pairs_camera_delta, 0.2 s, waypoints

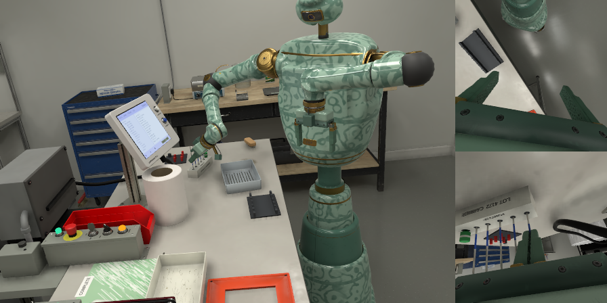R -159 36 1812, -55 58 60, -47 38 -80, 2. L 286 -21 1315, 11 92 37, 74 18 -65, 110. Base. Camera 769, -11 -92 -37

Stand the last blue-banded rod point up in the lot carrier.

R: position x=+1 y=+5 z=+2 rotation rx=-0.1 ry=+0.0 rz=+0.0 grip=-2 | L: position x=+0 y=+0 z=+0 | base forward=+0 left=+0 turn_left=+0.0
